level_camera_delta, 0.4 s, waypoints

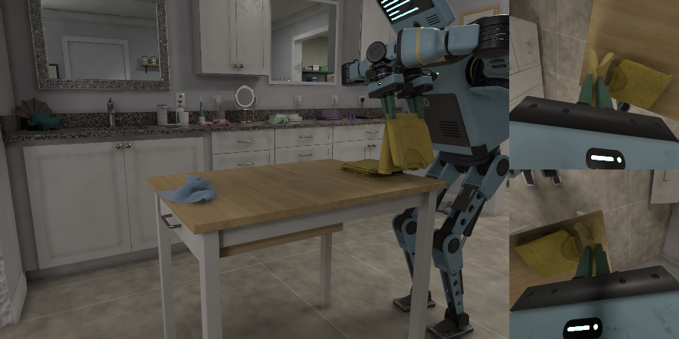R 566 38 1197, 12 97 -23, 45 -26 -85, 8. L 443 36 1131, 12 97 -23, -45 26 85, 8. Base. Camera 1017, 0 18 98, 100 1 0

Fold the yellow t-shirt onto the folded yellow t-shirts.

R491509519501500500501 L490509519500500500501 B500500500
